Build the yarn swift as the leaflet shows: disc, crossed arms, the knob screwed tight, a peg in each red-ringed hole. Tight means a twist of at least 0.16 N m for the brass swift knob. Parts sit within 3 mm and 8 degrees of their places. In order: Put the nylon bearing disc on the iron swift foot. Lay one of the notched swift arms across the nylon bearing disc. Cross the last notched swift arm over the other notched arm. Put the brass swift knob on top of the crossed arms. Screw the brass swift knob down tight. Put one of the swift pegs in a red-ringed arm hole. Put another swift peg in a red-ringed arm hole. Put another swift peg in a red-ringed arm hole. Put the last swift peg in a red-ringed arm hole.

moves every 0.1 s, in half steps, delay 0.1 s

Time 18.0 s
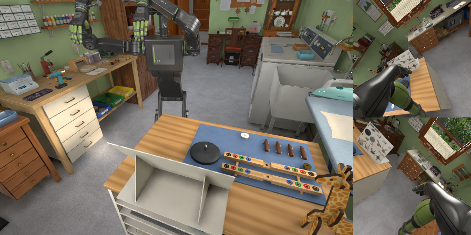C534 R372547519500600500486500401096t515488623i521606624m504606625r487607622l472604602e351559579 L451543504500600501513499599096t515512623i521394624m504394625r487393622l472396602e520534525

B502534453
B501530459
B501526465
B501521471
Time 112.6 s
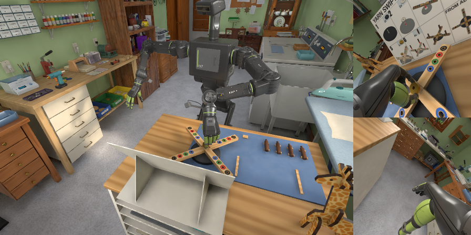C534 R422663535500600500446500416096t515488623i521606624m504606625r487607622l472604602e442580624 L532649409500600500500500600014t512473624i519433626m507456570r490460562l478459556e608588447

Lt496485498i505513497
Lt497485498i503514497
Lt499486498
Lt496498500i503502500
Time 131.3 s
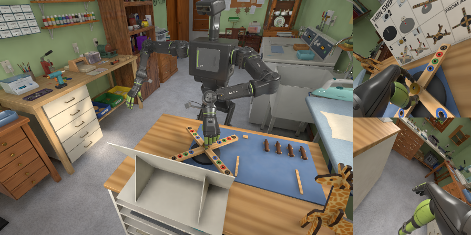C534 R422663535500600499447500415096t515488623i521606624m504606625r487607622l472604602e442580624 L532650409500600501500499600021t515478624i516428626m507456570r490460562l478459556e608588447

Lt500487498i501513498
Lt498489498
Lt497490498i502511498
Lt496489497i504511497
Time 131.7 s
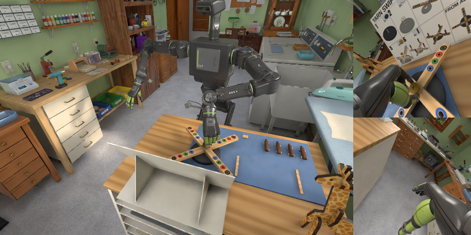C534 R422663535500600500446500416096t515488623i521606624m504606625r487607622l472604602e442580624 L532650409500600500500500600015t516474624i514432626m507456570r490460562l478459556e608588447

Lt495489498i506512497
Lt494487498i506512497
Lt494486498i505513497
Lt496485498i504514497
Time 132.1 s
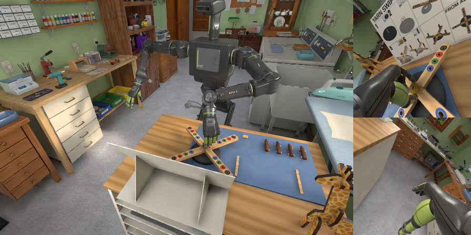C534 R422663535500600500446500416096t515488623i521606624m504606625r487607622l472604602e442580624 L532650409500600501500499600013t508472624i522433626m507456570r490460562l478459556e608588447

Lt498485498i503514497
Li500514497
Lt496498500i503502500
Lt495501500i504499500
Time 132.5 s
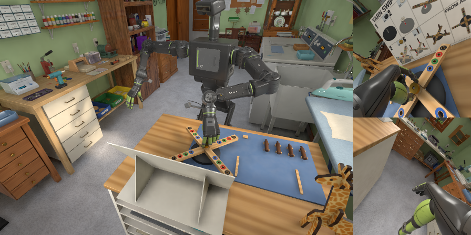C534 R422663535500600500446500416096t515488623i521606624m504606625r487607622l472604602e442580624 L532650410500600501500499600005t500467624i530438625m507456570r490460562l478459556e608588447

Lt496502500i504498500
Lt501506500i498495500
Lt510509500i490492500
Lt517509500i484492500
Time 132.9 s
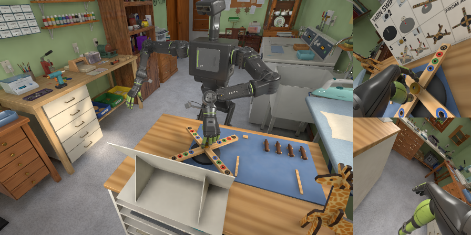C534 R422663535500600500447500416096t515488623i521606624m504606625r487607622l472604602e442580624 L532650409500600501500499600011t498471624i532434626m507456570r490460562l478459556e608588447

Lt517506500i485495500
Lt511499499i491501499
Lt504492499i497508499
Lt501488498i501512498
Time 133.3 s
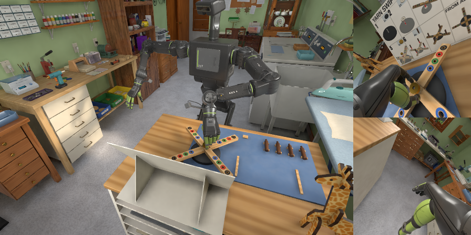C534 R422663535500600500447500416096t515488623i521606624m504606625r487607622l472604602e442580624 L532650409500600501500499600019t517476624i515429625m507456570r490460562l478459556e608588447

Lt498489498i502512498
hold
Lt497490498i503511498
Lt495489498i504511498
Lt494488498i505512497
Lt494486498i506513497
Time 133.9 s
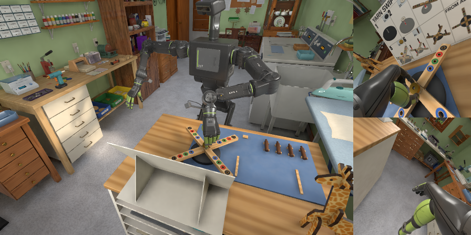C534 R422663535500600500446500416096t515488623i521606624m504606625r487607622l472604602e442580624 L532650409500600500500500600015t515474624i516432626m507456570r490460562l478459556e608588447

Lt495485498i505514497
Lt497485498i503514497
Lt499486498i501514497
L504500500t496497500i503504500
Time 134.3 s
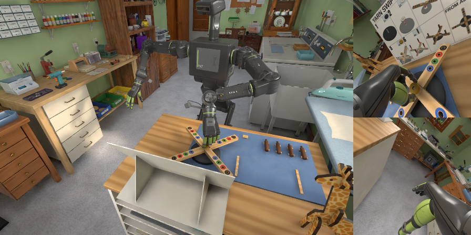C534 R422663535500600500446500416096t515488623i521606624m504606625r487607622l472604602e442580624 L532650410500600501500499600010t504470624i526435626m507456570r490460562l478459556e608588447

Lt496500500i504500500
Lt495502500i504498500
Lt499504500i501496500
Lt507507500i494493500
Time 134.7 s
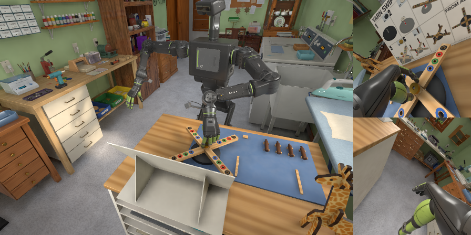C534 R422663535500600500446500416096t515488623i521606624m504606625r487607622l472604602e442580624 L532650409500600501500499600007t497468624i533437626m507456570r490460562l478459556e608588447

Lt515509500i486492500
Lt518507500i483494500
Lt513502499i488499499
Lt506495499i495505499
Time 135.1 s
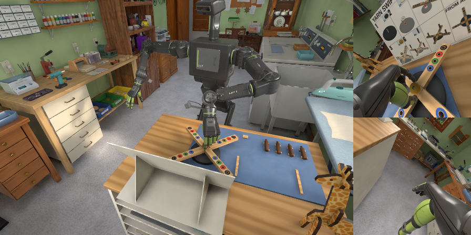C534 R422663535500600500447500415096t515488623i521606624m504606625r487607622l472604602e442580624 L532650409500600501500499600018t508476624i523429626m507456570r490460562l478459556e608588447

Lt502489498i500511498
Lt500488498i501512498
Lt498490498i502511498
Lt497490498
Lt496489498i504511497
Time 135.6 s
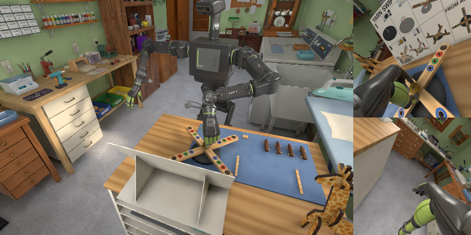C534 R422663535500600500446500416096t515488623i521606624m504606625r487607622l472604602e442580624 L532650409500600501500499600015t516474624i515432625m507456570r490460562l478459556e608588447

Lt495488498i505512497
Lt494487498i506512497
Lt495486498i506513497
Lt496485498i504514497
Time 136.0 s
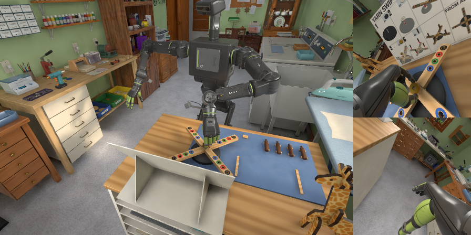C534 R422663535500600500446500416096t515488623i521606624m504606625r487607622l472604602e442580624 L532650409500600501500499600014t510473624i521432626m507456570r490460562l478459556e608588447

Lt498485498i502514497
Li499513497
Lt496498500i503502500
Lt495502500i504499500
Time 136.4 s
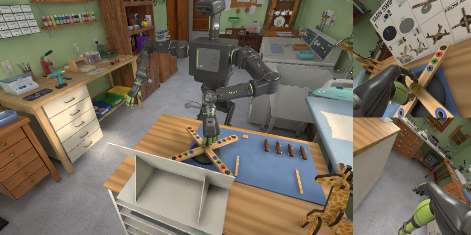C534 R422663535500600500446500416096t515488623i521606624m504606625r487607622l472604602e442580624 L532650410500600501500499600006t501468624i529437625m507456570r490460562l478459556e608588447

Lt496503500i503497500
Lt503506500i497494500
Lt512509500i489492500
Lt518508500i484493500
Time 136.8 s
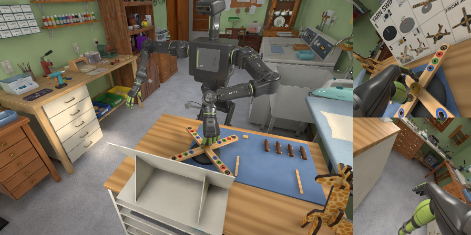C534 R422663535500600500446500416096t515488623i521606624m504606625r487607622l472604602e442580624 L532650409500600501500499600009t496470624i533436625m507456570r490460562l478459556e608588447

Lt516504500i486497500
Lt509498499i492502499
Lt503491499i498509499
Lt501488498i501512498
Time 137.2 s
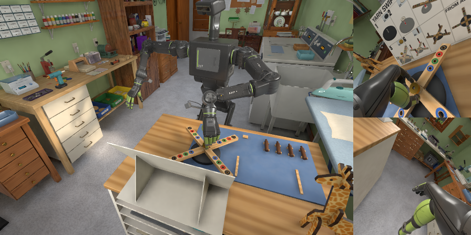C534 R422663535500600500447500416096t515488623i521606624m504606625r487607622l472604602e442580624 L532650409500600501500499600020t516477624i516428626m507456570r490460562l478459556e608588447

Lt498489498i502512498
Lt497490498
Lt496490498i503511498
Lt495489497i504511497
Lt494488498i506512497
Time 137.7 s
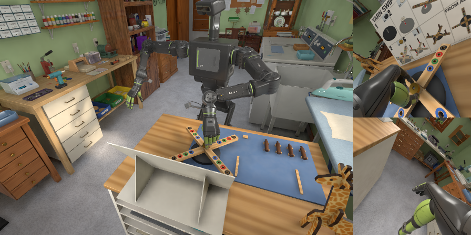C534 R422663535500600500446500416096t515488623i521606624m504606625r487607622l472604602e442580624 L532650409500600500500500600015t515474624i516432626m507456570r490460562l478459556e608588447

Lt494486498i506513497
Lt495485498i505514497
Lt497485498i503514497
Lt500485498i501514497
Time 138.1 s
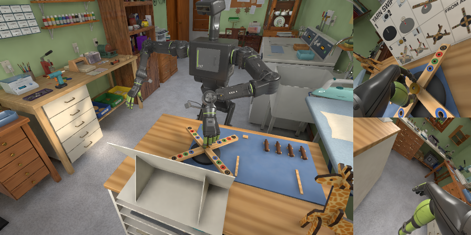C534 R422663535500600500446500416096t515488623i521606624m504606625r487607622l472604602e442580624 L532650409500600501500499600011t505471624i525435626m507456570r490460562l478459556e608588447

Lt496497500i503503500
Lt496500500i504500500
Lt496502500i504498500
Lt500505500i500496500
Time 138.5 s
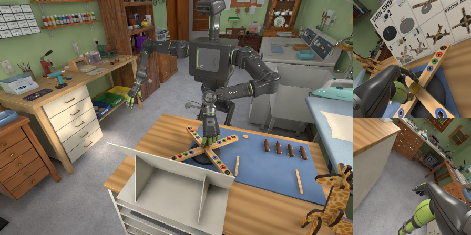C534 R422663535500600500446500416096t515488623i521606624m504606625r487607622l472604602e442580624 L532650410500600501500499600006t499468624i531438626m507456570r490460562l478459556e608588447

Lt508508500i492492500
Lt516509500i485491500
Lt517506500i483494500
Lt512501499i490500499
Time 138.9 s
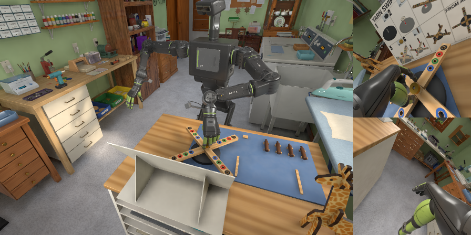C534 R422663535500600500447500416096t515488623i521606624m504606625r487607622l472604602e442580624 L532650409500600501500499600017t506475624i525430626m507456570r490460562l478459556e608588447

Lt505494499i496507499
Lt501489498i500512498
Lt500488498i501512498
Lt498490498
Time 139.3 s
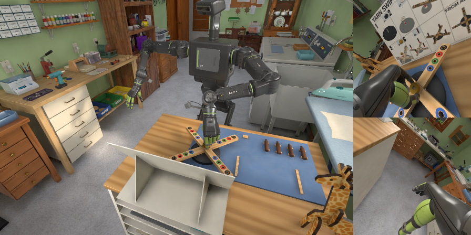C534 R422663535500600500446500416096t515488623i521606624m504606625r487607622l472604602e442580624 L532650409500600501500499600015t517474624i515432625m507456570r490460562l478459556e608588447

Lt497490498i503511498
Lt496489498i505511498
Lt495488498i506512497
Lt494487498i506513497
Lt495486498i505513497
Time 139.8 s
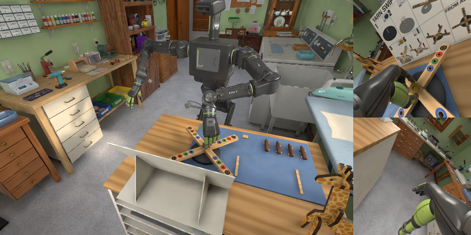C534 R422663535500600500446500416096t515488623i521606624m504606625r487607622l472604602e442580624 L532650409500600500500500600014t512473624i520432626m507456570r490460562l478459556e608588447

Lt496485498i503514497
Lt498485498i501514497
Li499513497
L504500500t496499500i503501500
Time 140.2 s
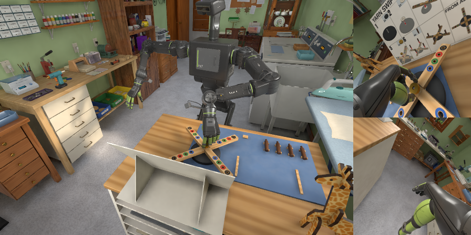C534 R422663535500600500446500416096t515488623i521606624m504606625r487607622l472604602e442580624 L532650410500600501500499600007t501468624i529437626m507456570r490460562l478459556e608588447

Lt495502500i504498500
Lt498504500i502496500
Lt505507500i496493500
Lt513509500i487491500
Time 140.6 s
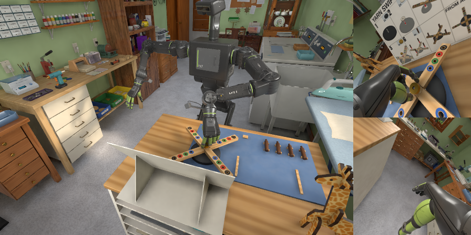C534 R422663535500600500446500416096t515488623i521606624m504606625r487607622l472604602e442580624 L532650409500600501500499600008t496469624i533437625m507456570r490460562l478459556e608588447

Lt518508500i483493500
Lt514503500i487498500
Lt508497499i494504499
Lt502490498i499510498
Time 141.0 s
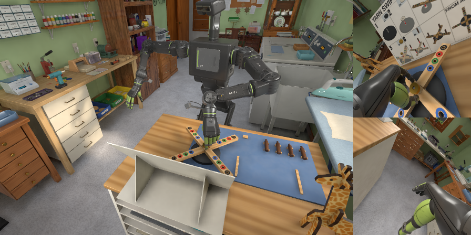C534 R422663535500600499447500415096t515488623i521606624m504606625r487607622l472604602e442580624 L532650409500600501500499600021t515478624i516428626m507456570r490460562l478459556e608588447

Lt501487498i501513498
Lt498489498i502511498
Lt497490498
Lt496489498i504511498
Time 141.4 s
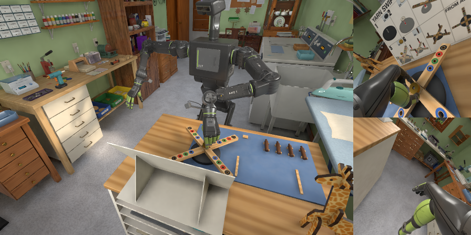C534 R422663535500600500446500416096t515488623i521606624m504606625r487607622l472604602e442580624 L532650409500600500500500600015t516474624i515432625m507456570r490460562l478459556e608588447

Lt495489498i505512497
Lt494487498i506512497
Lt495486498i506513497
Lt496485498i504514497
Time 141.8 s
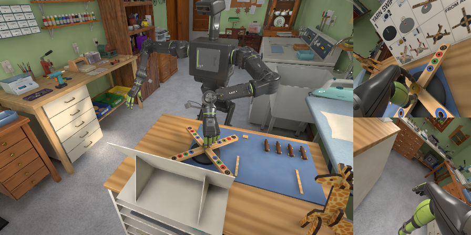C534 R422663535500600500446500416096t515488623i521606624m504606625r487607622l472604602e442580624 L532650409500600500500500600014t510473624i521433626m507456570r490460562l478459556e608588447

Lt498485498i502514497
Lt499485498i500514497
Lt494496499i503502500
Lt492499499i504499500
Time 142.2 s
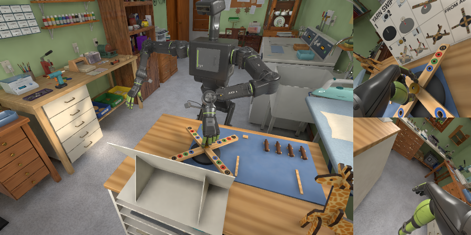C534 R422663535500600499446500416096t515488623i521606624m504606625r487607622l472604602e442580624 L532650410500600501500499600007t503470625i530439625m507456570r490460562l478459556e608588447

Lt494500499i503497500
Lt501505500i499495500
Lt510508500i491492500
Lt517509500i484492500
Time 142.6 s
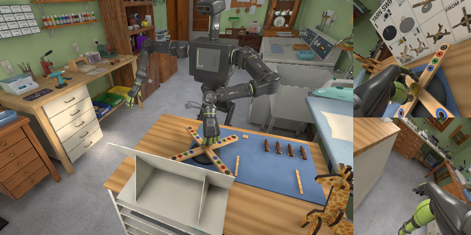C534 R422663535500600500447500415096t515488623i521606624m504606625r487607622l472604602e442580624 L532650409500600501500499600011t498471624i532434626m507456570r490460562l478459556e608588447

Lt517506500i484495500
Lt511500499i491501499
Lt504492499i497508499
Lt501488498i501512498
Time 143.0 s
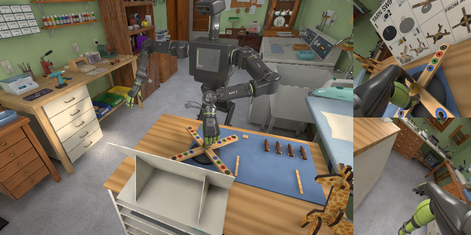C534 R422663535500600500446500416096t515488623i521606624m504606625r487607622l472604602e442580624 L532650409500600501500499600019t517476624i515429625m507456570r490460562l478459556e608588447

Lt498489498i502512498
Lt497490498
Lt496490498i503511498
Lt495489498i504511498
Lt494488498i506512497
Lt492486498i506513497
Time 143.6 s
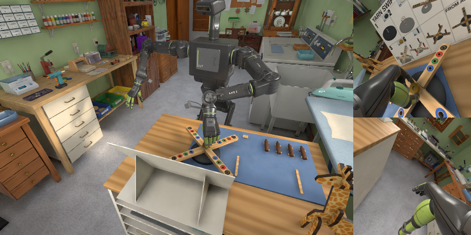C534 R422663535500600500446500416096t515488623i521606624m504606625r487607622l472604602e442580624 L532650409500600500500500600015t516474624i517432626m507456570r490460562l478459556e608588447

Lt492485498i506514497
Lt492485498i503514497
Lt493484497i501514497
Lt490495498i504502500
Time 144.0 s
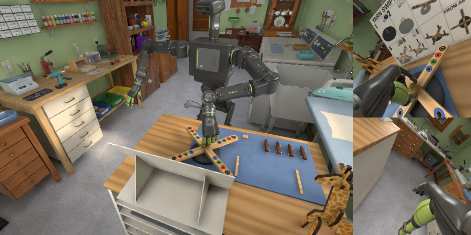C534 R422663535500600499446500416096t515488623i521606624m504606625r487607622l472604602e442580624 L531650410499600501501499600010t510472626i527438625m507456570r490460562l478459556e608588447

Lt489497498i505498500
Lt491499499i505497500
Lt498502500i501496500
Lt506507500i494493500
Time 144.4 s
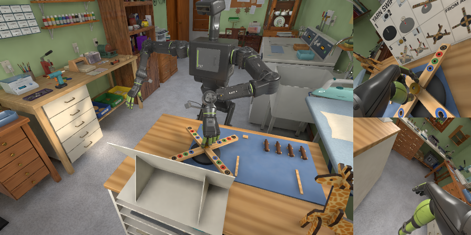C534 R422663535500600500447500416096t515488623i521606624m504606625r487607622l472604602e442580624 L532650409500600501500499600007t499469624i532438625m507456570r490460562l478459556e608588447

Lt515509500i486491500
Lt518507500i483493500
Lt513502499i488499500
Lt506495498i495506499
